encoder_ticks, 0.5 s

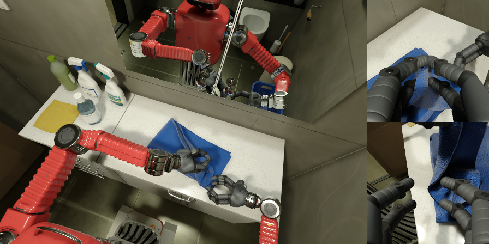R joints 23 64 2 102 -50 83 -134, 458 -314 81, 10 92 -39, 92 -23 -31, 36, tips 18 -26 147, 18 26 147, -18 26 147, -18 -26 147. L joints 106 5 -84 97 -121 52 -41, 531 -249 162, 46 -69 -56, -83 -56 0, 0, tips 19 4 147, 18 -6 148, -18 -9 148, -18 7 148. Torso joints 313. Camera 257 -206 922, 48 11 -87, 32 -95 5
2304,2779,2068,3212,1482,2996,518,36,18,-26,147,18,26,147,-18,26,147,-18,-26,147,3255,2100,1089,3152,675,2644,1584,0,19,4,147,18,-6,148,-18,-9,148,-18,7,148,313

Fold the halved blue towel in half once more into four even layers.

2275,2766,2089,3253,1446,2958,485,26,18,-23,146,18,22,146,-18,22,147,-18,-22,147,3255,2100,1089,3153,675,2644,1584,0,19,-22,131,18,34,119,-18,32,120,-18,-31,121,313
